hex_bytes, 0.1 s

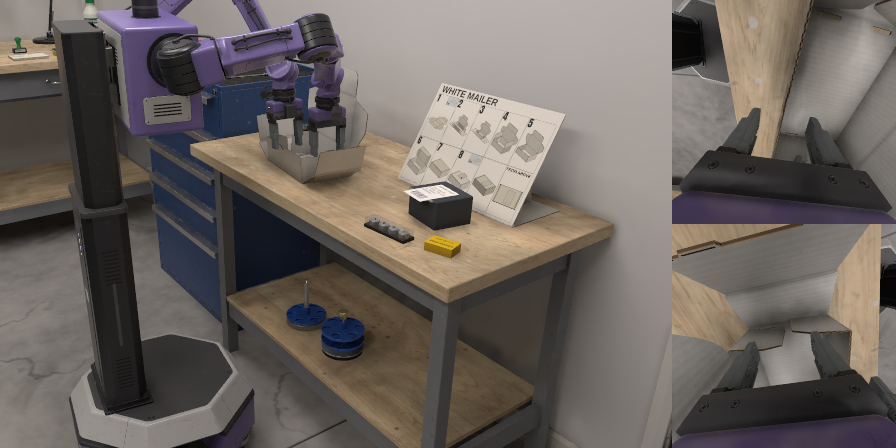R -13 581 1851, 1 100 1, -88 1 -48, 72. L -129 574 1887, 6 99 -8, 86 -1 51, 64. Base. Camera 670, 1 40 92, 100 -2 0

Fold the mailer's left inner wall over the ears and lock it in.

8008008008008008003BE8ED8477637717DD69E51E800800800
